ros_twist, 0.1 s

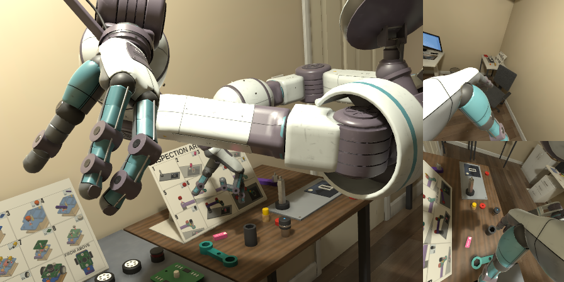R 591 194 178, 20 25 -95, -49 -81 -32, 85, tips 21 -14 152, 22 129 153, 8 55 93. L -48 818 583, -8 71 -70, 99 10 0, 119, tips 21 14 152, 30 -130 154, 6 -130 154. Base. Camera -489 946 720, 79 -55 -27, -59 -80 -10

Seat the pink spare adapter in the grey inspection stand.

right_twist: {linear: {x: 0.064, y: -0.041, z: -0.016}, angular: {x: -0.63, y: -0.29, z: 0.40}}
right_gripper: {position: 0.085}
right_thumb: {thumb_x: 0.000, thumb_y: 0.000, thumb_z: 0.000}
right_index: {index_x: 0.000, index_y: 0.000, index_z: 0.000}
right_middle: {middle_x: 0.000, middle_y: 0.000, middle_z: 0.000}
left_twist: {linear: {x: 0.000, y: 0.000, z: 0.000}, angular: {x: 0.00, y: 0.00, z: 0.00}}
left_gripper: {position: 0.119}
left_thumb: {thumb_x: 0.000, thumb_y: 0.000, thumb_z: 0.000}
left_index: {index_x: 0.000, index_y: 0.000, index_z: 0.000}
left_middle: {middle_x: 0.000, middle_y: 0.000, middle_z: 0.000}
cmd_vel: {linear: {x: 0.000, y: 0.000}, angular: {z: 0.00}}
